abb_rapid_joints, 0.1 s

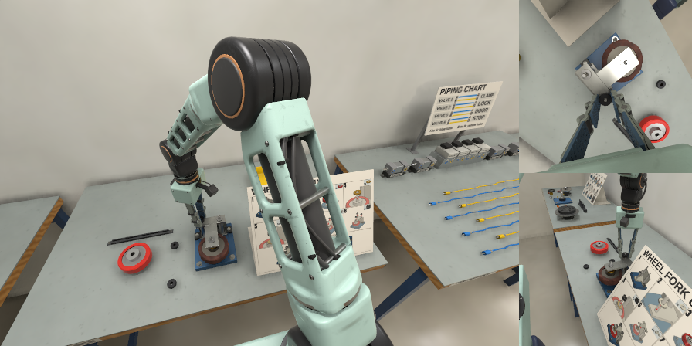R joints -13 33 16 102 -12 46 -31, 476 211 132, 0 0 -100, -92 40 0, 26. Torso joints 451. Base. Camera 2 116 715, 73 -17 -66, -23 -97 0
MoveAbsJ [-13.1,33.0,16.0,102.4,-12.2,46.2,-31.2], vmax, fine, tool0;
g_MoveTo 25.7;
Set_torso [451.1];
Set_base [0.0,0.0,0.0];

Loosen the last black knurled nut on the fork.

MoveAbsJ [-7.8,33.9,22.9,102.5,-17.4,47.0,-55.5], vmax, fine, tool0;
g_MoveTo 14.9;
Set_base [-0.1,0.1,0.0];
